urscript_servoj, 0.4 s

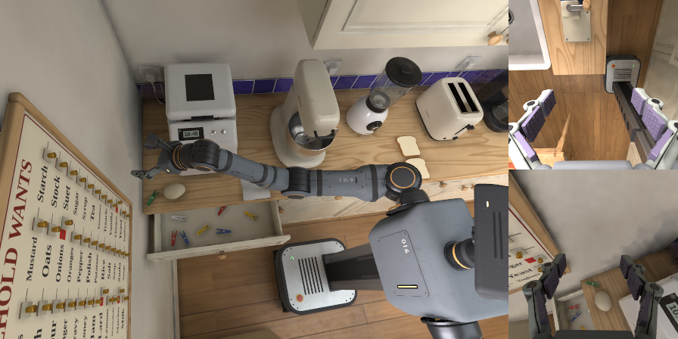R joints 65 12 62 -5 -73 -167, 798 -382 1298, 77 -29 -57, -37 -93 -4, 80. L joints 0 135 118 131 -70 21, 403 338 1239, 0 0 -100, 0 -100 0, 106. Torso joints 827. Camera 618 -13 2055, -16 -37 -91, -98 15 12
servoj([1.1391, 0.2142, 1.0881, -0.0828, -1.2782, -2.9100]) # right
rq_move(63) # right
servoj([-0.0035, 2.3596, 2.0646, 2.2932, -1.2231, 0.3635]) # left
rq_move(0) # left
set_torso([0.827])

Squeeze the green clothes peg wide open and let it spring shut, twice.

servoj([1.1221, 0.1949, 1.0469, -0.1164, -1.2440, -2.9207]) # right
